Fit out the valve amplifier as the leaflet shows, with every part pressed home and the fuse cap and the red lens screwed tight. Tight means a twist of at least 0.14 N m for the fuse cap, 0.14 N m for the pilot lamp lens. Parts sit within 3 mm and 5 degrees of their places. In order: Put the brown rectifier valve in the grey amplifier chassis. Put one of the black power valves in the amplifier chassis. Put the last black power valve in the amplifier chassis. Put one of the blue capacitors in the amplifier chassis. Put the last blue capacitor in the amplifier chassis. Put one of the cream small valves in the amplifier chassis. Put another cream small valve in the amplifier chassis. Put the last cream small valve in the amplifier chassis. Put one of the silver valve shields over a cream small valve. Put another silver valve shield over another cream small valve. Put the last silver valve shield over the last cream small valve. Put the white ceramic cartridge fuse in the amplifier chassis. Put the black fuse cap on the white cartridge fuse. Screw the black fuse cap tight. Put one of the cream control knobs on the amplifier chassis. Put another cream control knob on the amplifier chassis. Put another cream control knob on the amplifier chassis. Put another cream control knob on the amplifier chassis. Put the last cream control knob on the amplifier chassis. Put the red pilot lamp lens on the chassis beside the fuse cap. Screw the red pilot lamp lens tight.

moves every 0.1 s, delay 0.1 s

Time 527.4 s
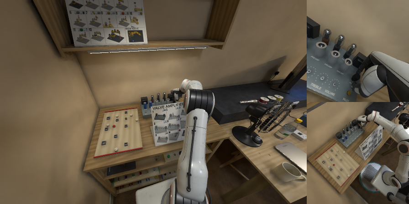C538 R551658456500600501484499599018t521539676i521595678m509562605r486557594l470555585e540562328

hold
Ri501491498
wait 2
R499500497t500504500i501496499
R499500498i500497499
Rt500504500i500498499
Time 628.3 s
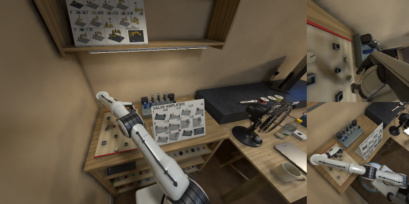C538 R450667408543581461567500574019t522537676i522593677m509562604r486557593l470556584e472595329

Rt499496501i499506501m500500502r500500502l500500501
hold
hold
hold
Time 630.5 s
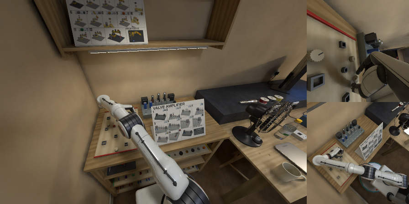C538 R450674408544581461566500575020t521537676i522595678m509562605r486557593l470556584e472597329

hold
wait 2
Rt500502500i499500500
Rt500504500i499497500
hold
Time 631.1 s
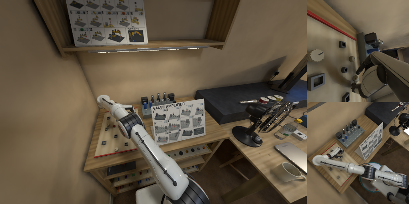C538 R450674408544581462566500575020t521537676i522595678m509562605r486557593l470556584e472597329

Rt500504500i500496500
Ri500496500
Rt500503500i500496500
Rt500503500i501496500
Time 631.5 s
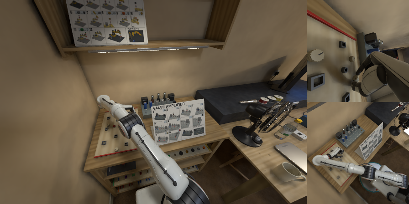C538 R450674408544581462566500575013t521542676i521592678m509561605r486557593l470556584e472597329

Ri501496500
Rt500503500i501496500
Rt500499500i499500500
Rt500502499i500497499r500500499
Rt500506499i500493498m500500496r500500496l501501496
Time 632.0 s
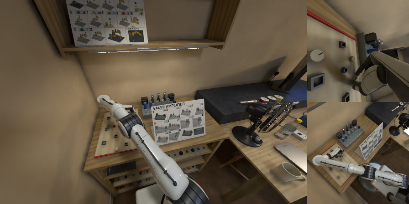C538 R450674408544581462566500575009t522545676i522588678m509561605r486557593l470556584e472597329

hold
Rm500500495r500500496
Rt501508498i501494498m500500495r500500496l501501497
Rr500501496l501501497
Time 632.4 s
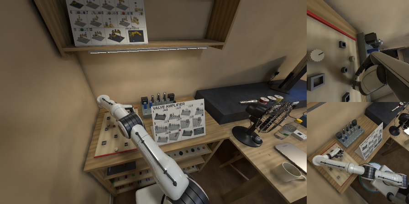C538 R450674408544581462566500575008t521545677i522586678m509562601r486557589l470557581e472597329

Rm500500496r500501496l500501497
Rm500500496r500501496l500500497
Rm500500496r500501496l500501497
Rm500500496r500501496l500501497
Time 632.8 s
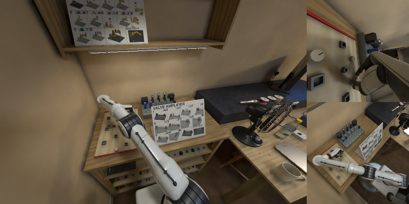C538 R450674408544581462566500575008t521546676i522587678m509562596r486558585l470558577e472597329

R501497499501500501500m500500496l500501497
R502495499503500503500m500501497r499502498
R502491498505500505500
R503488498507500507500m500502498r499502499l500501499
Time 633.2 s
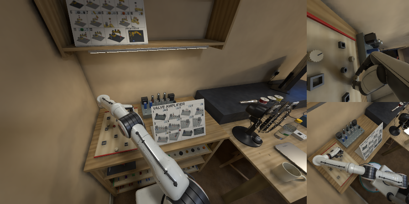C538 R450673408542583463566500575008t522546676i522587678m509562591r486559581l469559573e472594328

R503489498508501509500
R504492497510502510500
R505495496510502510500
R505496496510502511500
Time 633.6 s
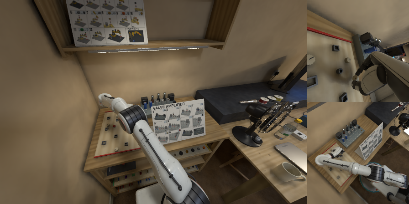C538 R450670408531591473567499574009t522546676i522587678m509564589r485561580l469560572e477579323

R504497497511502511500
R504497496511502510500
R505498495511502510500
R505498496510502510500
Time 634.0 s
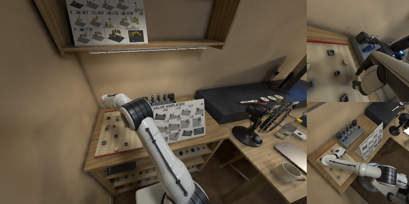C538 R451670407516598487570498572009t522546676i522587678m509564589r485561580l469560572e484565316

R505498496510502510500
R505498496510502510500
R505499496510502510500
R505499496510502510500
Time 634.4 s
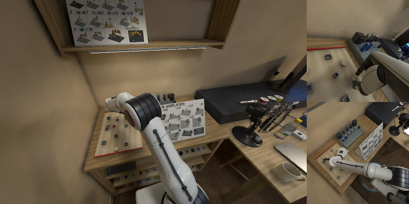C538 R452669407503600500572498570009t522546676i522587678m509564589r485561580l469560572e491556309

R504499496510502510500
R505499496511502510500
R505499496510503510500
R504500496510503510500
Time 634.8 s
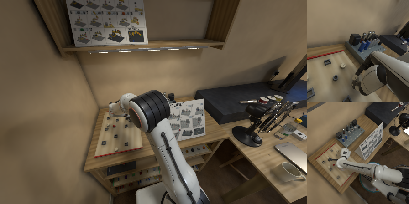C538 R453669406486597518574498567008t522546676i522587678m509564589r485561580l469560572e496550303

R504501496511502510500
R504503496510502510500
R504505496510502509500
R503507497509502507500
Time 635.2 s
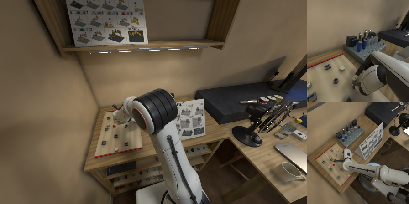C538 R453670405473590533577500564008t522546676i522587678m509564589r485561580l469560572e499547300

R502505497506501505500
R501503498504501504500
hold
hold
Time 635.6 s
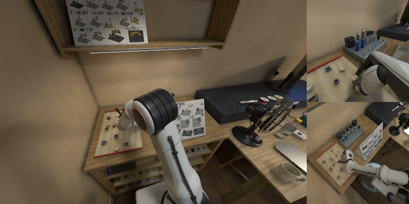C538 R454672405466584542578500563008t522546676i522587678m509564589r485561580l469560572e499547299

hold
hold
R501500500
R501501500
R502502499
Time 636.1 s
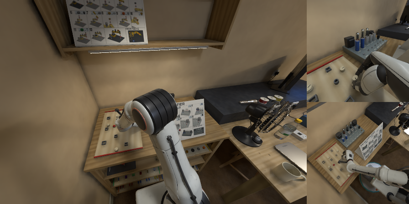C538 R453673405466584543578500563008t522546676i522587678m509564589r485561580l469560572e499547300

hold
R502501498
R502501498
R502502498
